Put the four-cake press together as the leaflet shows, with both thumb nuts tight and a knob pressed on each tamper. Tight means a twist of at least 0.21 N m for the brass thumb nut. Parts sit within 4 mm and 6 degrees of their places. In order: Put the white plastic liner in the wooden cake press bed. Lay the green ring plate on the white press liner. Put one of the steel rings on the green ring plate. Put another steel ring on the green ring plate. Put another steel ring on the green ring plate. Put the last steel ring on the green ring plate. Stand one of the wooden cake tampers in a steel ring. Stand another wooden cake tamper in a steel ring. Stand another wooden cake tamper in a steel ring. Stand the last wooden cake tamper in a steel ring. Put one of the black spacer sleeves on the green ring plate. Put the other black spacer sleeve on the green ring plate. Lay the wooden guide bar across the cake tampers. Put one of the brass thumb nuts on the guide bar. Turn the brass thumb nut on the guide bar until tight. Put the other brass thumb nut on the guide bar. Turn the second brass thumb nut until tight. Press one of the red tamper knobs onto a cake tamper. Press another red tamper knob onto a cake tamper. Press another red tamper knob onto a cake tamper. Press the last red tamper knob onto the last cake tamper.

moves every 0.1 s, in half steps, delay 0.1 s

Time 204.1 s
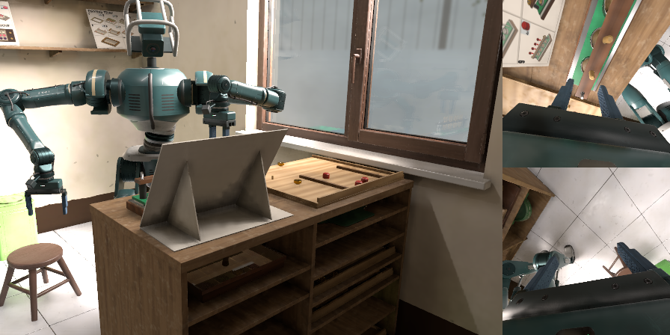C515 R313644618500600500401500485110e268545659 L477577606500600500419500559046e524539662

L569504537500466500500
L569504537500464500500
L567506538500464500500
L567508538500466500500
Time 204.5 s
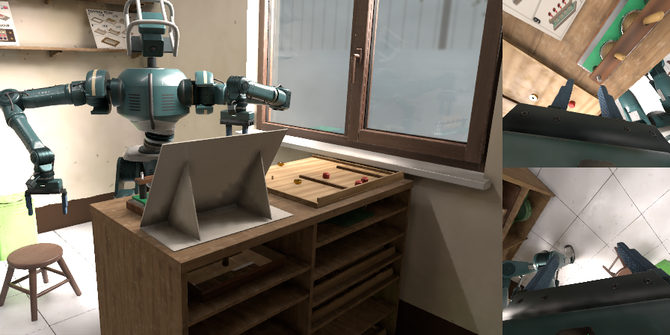C515 R313644618500600500401500485110e268545659 L492577614500600499407500536046e530538677

L564512535501466499500
L564516530501466499500
L565522524500464500500
L566526523500464500500
